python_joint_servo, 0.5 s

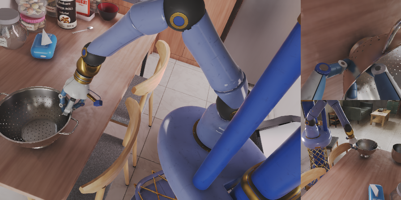R joints -57 37 -14 106 52 30 -87, 374 425 101, 0 38 -92, 0 92 38, 0, tips 0 -7 146, 6 5 145, -4 6 146. Torso joints 508. Camera -221 552 815, 54 -44 -71, -47 -87 18
arm.servo_j([-1.002, 0.648, -0.246, 1.854, 0.904, 0.531, -1.513])
arm.gripper.move(0.000)
arm.move_thumb(0.000, -0.007, 0.146)
arm.move_index(0.006, 0.005, 0.145)
arm.move_middle(-0.004, 0.006, 0.146)
torso.move(0.508)

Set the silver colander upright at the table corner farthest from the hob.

arm.servo_j([-0.984, 0.651, -0.225, 1.862, 0.926, 0.516, -1.542])
arm.gripper.move(0.040)
arm.move_thumb(0.000, 0.021, 0.126)
arm.move_index(-0.026, -0.016, 0.112)
arm.move_middle(0.027, -0.016, 0.111)
